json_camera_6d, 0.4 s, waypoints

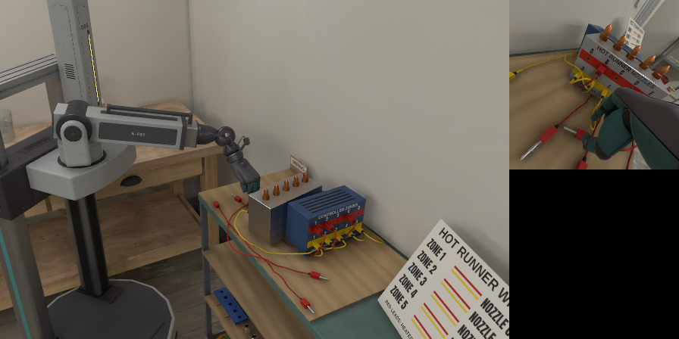R -9 83 1859, 7 82 57, 66 39 -64, 12, tips 15 26 122, 15 69 123, 6 37 87, -8 32 78, -18 32 70. Base. Camera 1884, 1 -88 -48
{"arm": {"position": [-0.009, 0.083, 1.859], "rotation": [0.749, -0.421, 0.511, 0.659, 0.392, -0.642], "gripper": 0.012, "thumb": [0.015, 0.026, 0.122], "index": [0.015, 0.069, 0.123], "middle": [0.006, 0.037, 0.087], "ring": [-0.008, 0.032, 0.078], "little": [-0.018, 0.032, 0.070]}, "base": [0.000, 0.000, 0.000]}

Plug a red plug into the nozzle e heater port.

{"arm": {"position": [-0.016, 0.096, 1.865], "rotation": [0.674, -0.459, 0.579, 0.737, 0.364, -0.569], "gripper": 0.011, "thumb": [0.016, 0.026, 0.122], "index": [0.015, 0.069, 0.123], "middle": [0.006, 0.037, 0.087], "ring": [-0.008, 0.032, 0.078], "little": [-0.018, 0.032, 0.070]}, "base": [0.000, 0.000, 0.000]}
